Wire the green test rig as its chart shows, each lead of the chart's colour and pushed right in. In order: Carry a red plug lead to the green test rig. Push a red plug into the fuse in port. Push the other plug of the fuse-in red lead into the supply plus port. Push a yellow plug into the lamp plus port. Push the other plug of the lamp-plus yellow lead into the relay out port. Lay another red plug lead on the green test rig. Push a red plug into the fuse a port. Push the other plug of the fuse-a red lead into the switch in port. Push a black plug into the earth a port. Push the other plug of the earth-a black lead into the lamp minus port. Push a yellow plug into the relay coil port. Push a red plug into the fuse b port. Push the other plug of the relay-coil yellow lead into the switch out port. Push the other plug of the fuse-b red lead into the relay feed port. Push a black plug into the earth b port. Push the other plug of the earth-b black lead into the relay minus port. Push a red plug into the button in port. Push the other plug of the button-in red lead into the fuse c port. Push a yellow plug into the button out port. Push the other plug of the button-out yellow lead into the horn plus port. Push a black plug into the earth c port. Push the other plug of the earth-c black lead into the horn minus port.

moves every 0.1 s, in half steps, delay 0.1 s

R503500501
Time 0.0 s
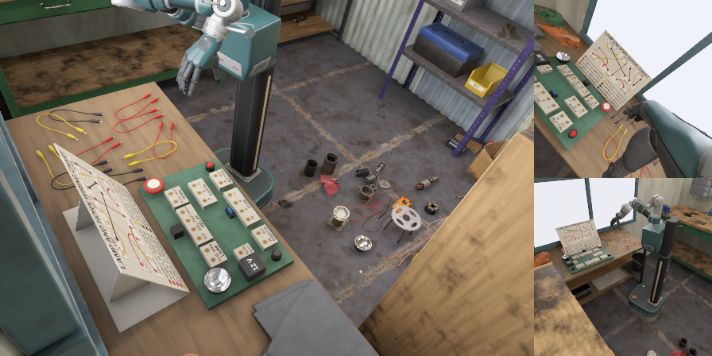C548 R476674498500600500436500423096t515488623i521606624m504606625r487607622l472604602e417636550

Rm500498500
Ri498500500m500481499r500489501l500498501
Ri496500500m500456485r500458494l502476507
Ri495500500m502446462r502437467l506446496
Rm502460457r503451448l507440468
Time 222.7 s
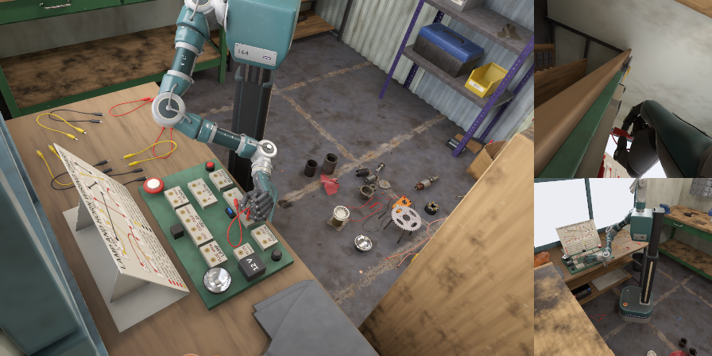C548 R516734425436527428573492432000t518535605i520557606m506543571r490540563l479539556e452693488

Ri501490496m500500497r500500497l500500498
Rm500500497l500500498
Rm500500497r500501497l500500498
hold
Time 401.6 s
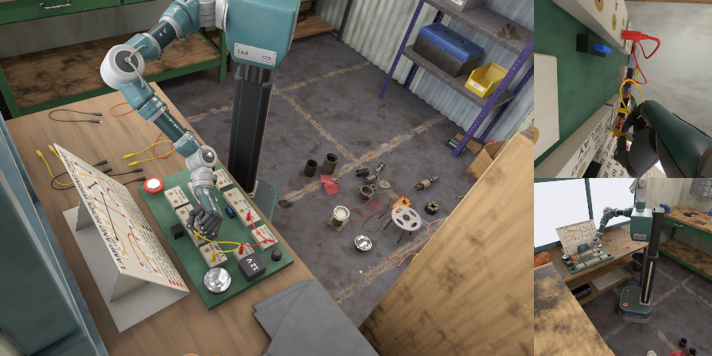C548 R482734404456553428584497446000t518535606i519555608m507546562r490543555l478542551e425656482

hold
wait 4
R503500503
R504500505
hold
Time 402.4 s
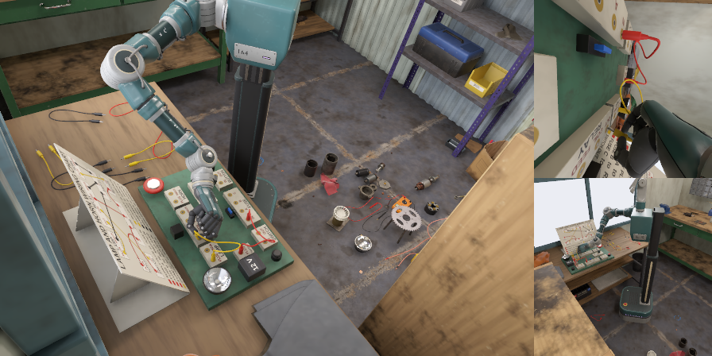C548 R482734404456553428584497446001t518535606i519555608m507546562r490543555l478542551e425656482

R502502506
R502502506
R503502508i501493496
Rt502509496i502491495
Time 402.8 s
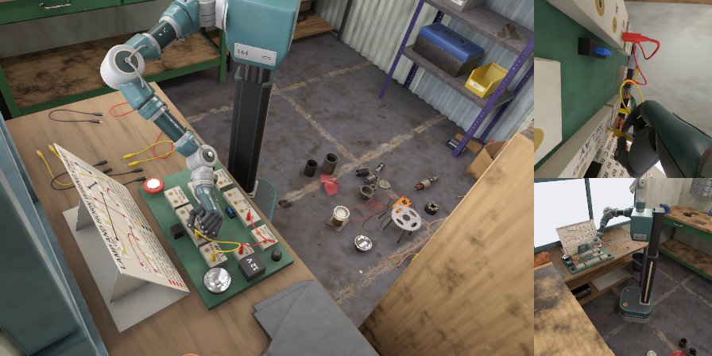C548 R482734404456553428584496446001t518535606i519556608m507546562r490543555l478542551e425656482

Rt502510495i502490494
Rt502512494i502489493
R503498501t502513493i503487492
hold
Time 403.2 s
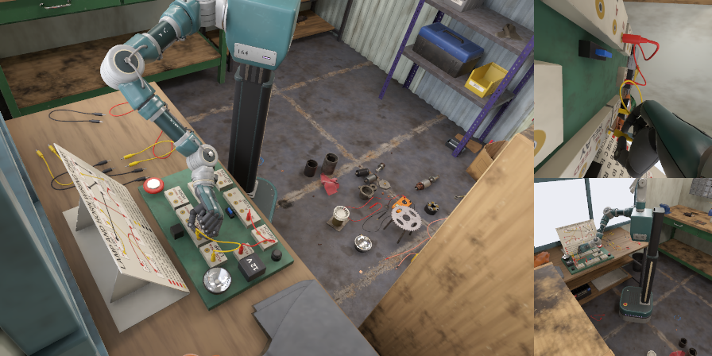C548 R482734405456553428584496446000t518535606i520556608m507546562r490543555l478542551e425656482

Ri500486491
Ri503487492
hold
hold
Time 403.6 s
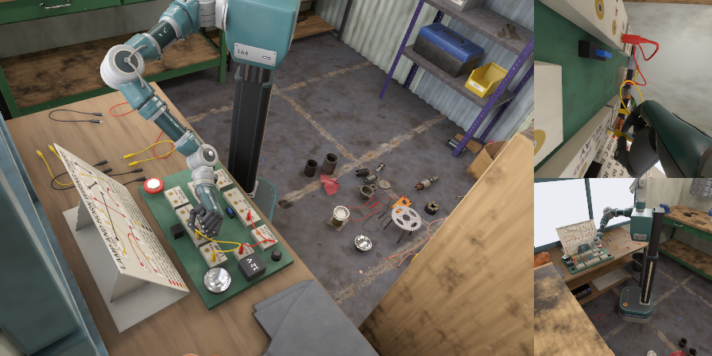C548 R482734405456553428584497446000t518535606i518556608m507546562r490543555l478542551e425656482

R501500502t502510495i502490494
R501500504t502507497i502493496
hold
R501498504
R500498506
R500500506
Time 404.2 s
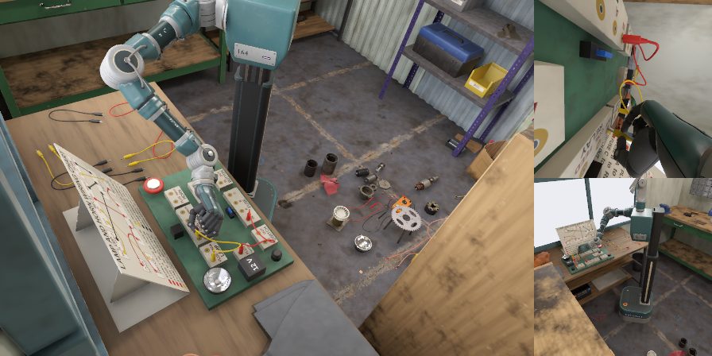C548 R482734405456553428584497446001t518535607i520556609m507546562r490543555l478542551e425656482

hold
hold
Rt501508496i501491495
Rt501510495i501490494
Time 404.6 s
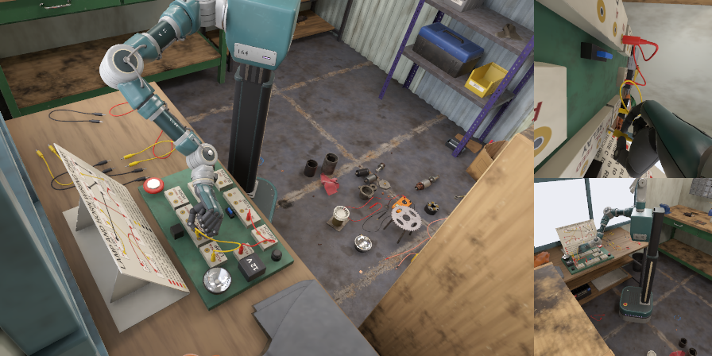C548 R482734406456553428584496446001t518535607i520556609m507546562r490543555l478542551e424656482

Rt501511494i501489493
Rt502513493i501487491
Rt502514492i501486490
Rt503513493i502487492
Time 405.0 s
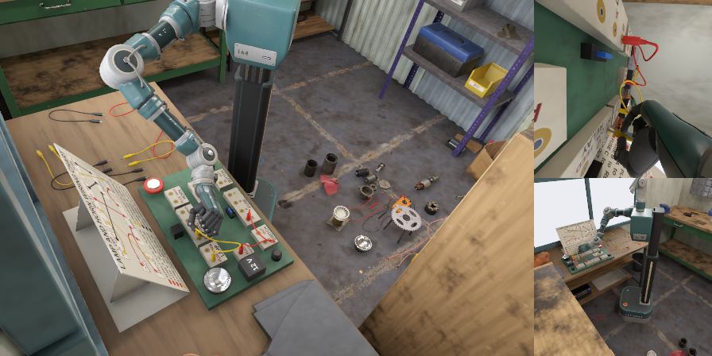C548 R482734406456553428584496446001t517535607i519556608m507546562r490543555l478542551e424656482

Rt502508496i502492495
Rt502510495i502490494
R503500501t502509495i502491494
R504502501t502510494i501489493
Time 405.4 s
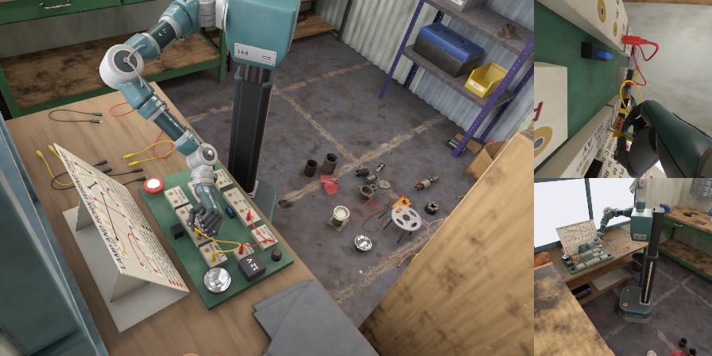C548 R482734406456553428584496446001t518535607i520556608m507546562r490543555l478542551e424656482

Rt502512494i501488492
R503504501t502513493i500487491
Rt503515492i501486490
hold
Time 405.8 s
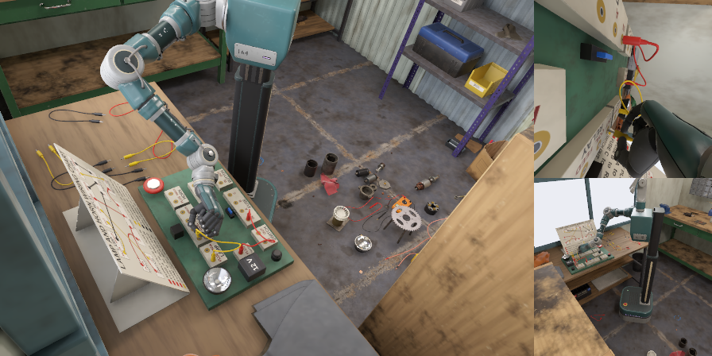C548 R482734405456553428584496446001t517535607i519556608m507546562r490543555l478542551e425656482

hold
Rt502511494i502490493
Rt502507497i501493496
hold
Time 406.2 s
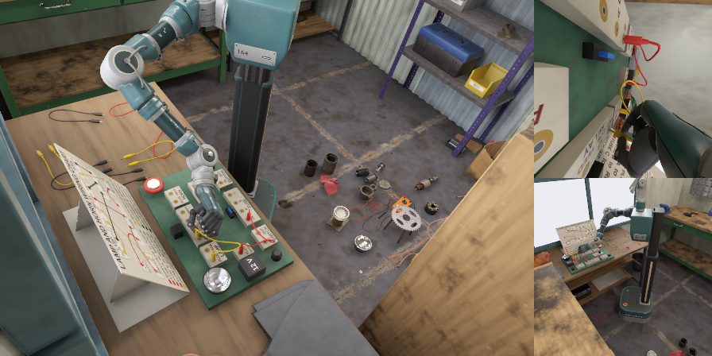C548 R482734405456553428584497446001t517535607i519556608m507546562r490543555l478542551e425656482

hold
Rt502508496
R501500502
R501500504
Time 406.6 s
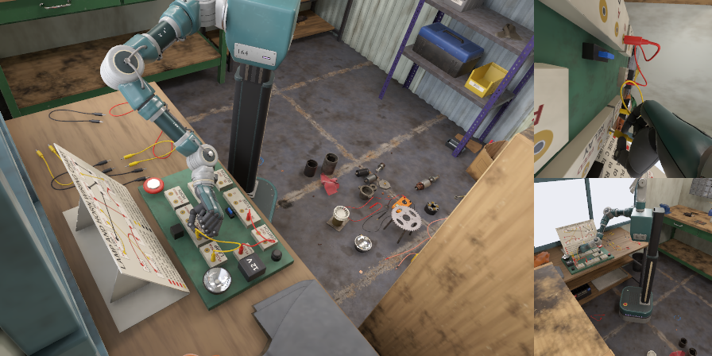C548 R482734405456553428584497446001t518535607i519555608m507546562r490543555l478542551e425656482

R504500505
R504502505
R504502505
hold
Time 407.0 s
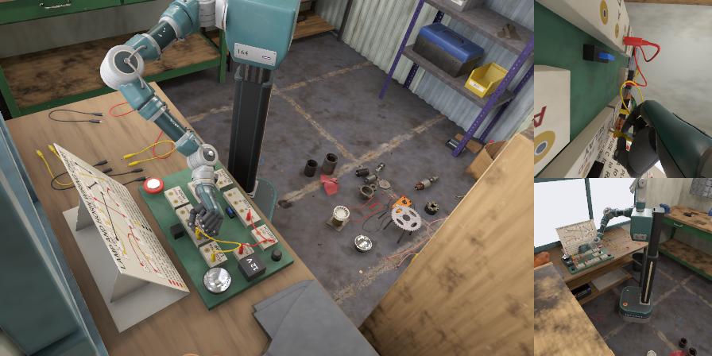C548 R482734406456553428584497446001t518535607i519555608m507546562r490543555l478542551e425657482

Rt502509495i502491495
Rt502511494i502490494
Rt502513493i503488493
Rt502514492i503487492
Rt502516491i503486491
Rt502516490i503485490
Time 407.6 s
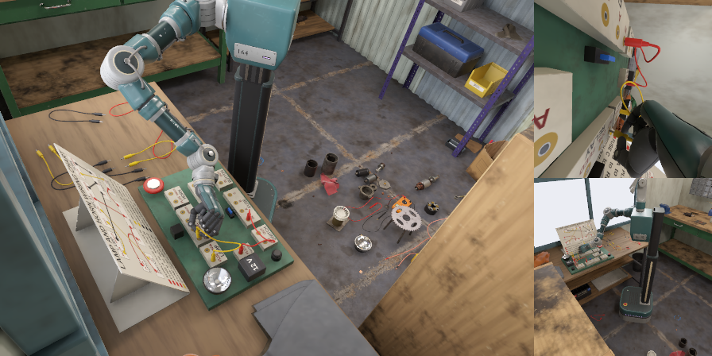C548 R483735406456553428584497446001t518535607i519555608m507546562r490543555l478542551e425657482

hold
hold
hold
R503502501
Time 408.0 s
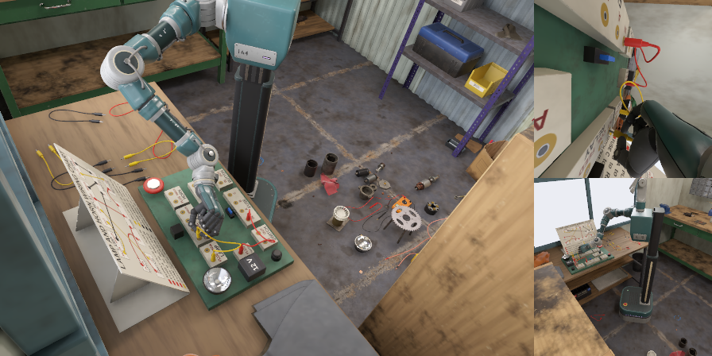C548 R483734406456553428584496446001t518535607i519556608m507546562r490543555l478542551e425657482

R504504501
R504504501
hold
hold
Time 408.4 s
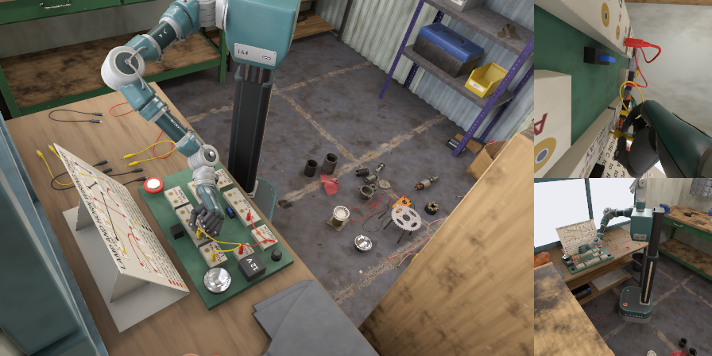C548 R483735406456553428584496446000t517535607i519556608m507546562r490543555l478542551e425657482

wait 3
R503504501
R503506501
R503506501
hold
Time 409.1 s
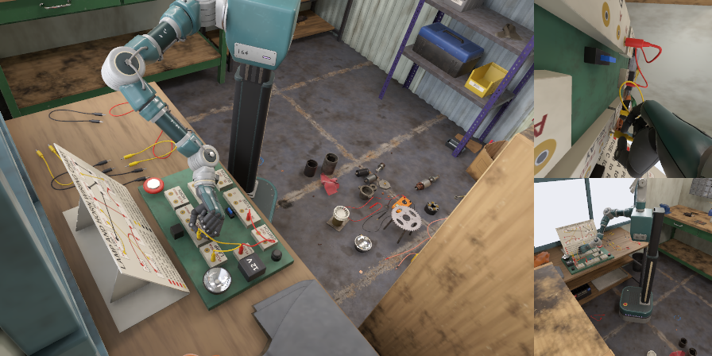C548 R483735406456553428584496446000t517535607i519556608m507546562r490543555l478542551e425657482

hold
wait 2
R501506502
R501508502
hold
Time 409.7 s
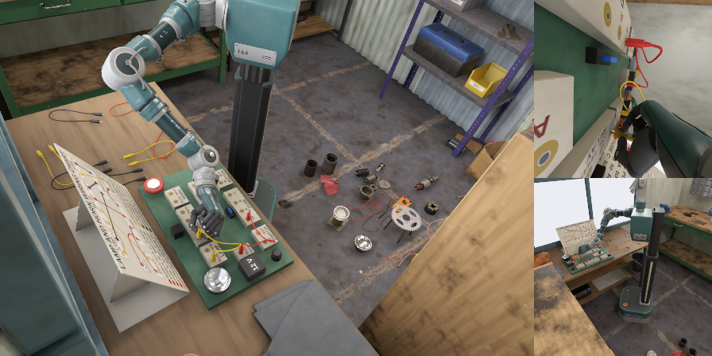C548 R483736406456553428584496446000t517535607i519556608m507546562r490543555l478542551e425658482

hold
hold
hold
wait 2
R503508501
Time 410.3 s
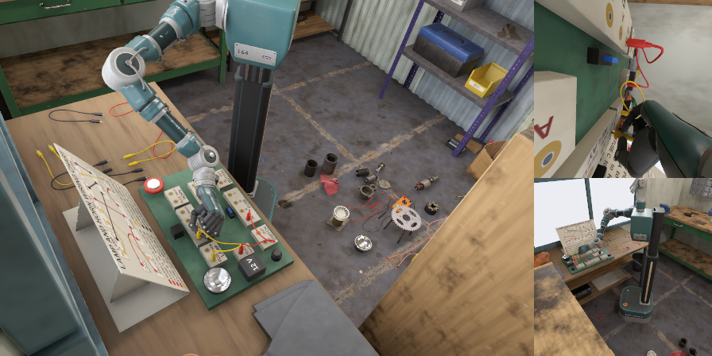C548 R483736406456553427584496446000t517535607i519555608m507546562r490543555l478542551e425658482

hold
hold
Rt505516491
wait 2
R501510502
R501512502
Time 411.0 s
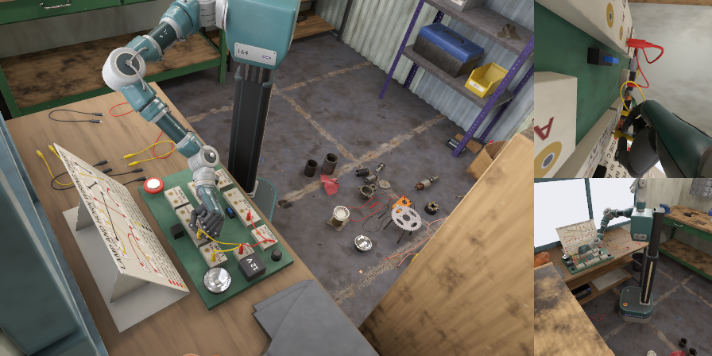C548 R483736406456553427584496446000t517535607i519555608m507546562r490543555l478542551e426658482

hold
hold
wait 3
R501512502
R499514504
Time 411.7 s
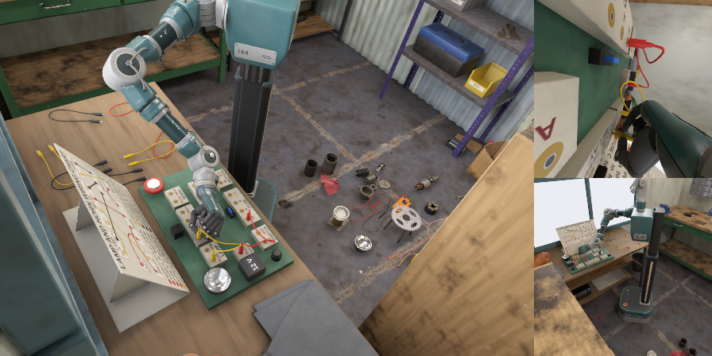C548 R483736406456553427584496446000t517535607i519555608m507546562r490543555l478542551e426658482

hold
hold
R501510502
hold
